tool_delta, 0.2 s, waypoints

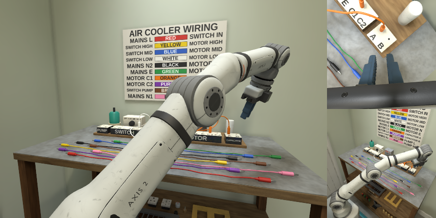R 319 106 621, -13 91 39, 75 -16 64, 17. Camera 248, 0 14 99, 100 0 0

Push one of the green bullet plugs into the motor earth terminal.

R495499482502483489500
